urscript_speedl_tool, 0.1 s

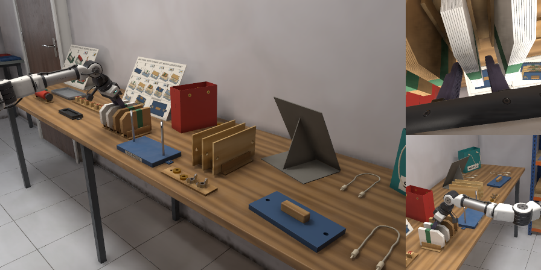R -380 441 1484, 38 85 37, -71 0 70, 37. Base. Camera 550, 0 37 93, 100 1 0

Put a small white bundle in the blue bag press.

speedl(in_tool([0.000, 0.000, 0.000, 0.00, 0.00, 0.00]), a=5)
rq_move(254)
set_base([0.000, 0.000, 0.00])
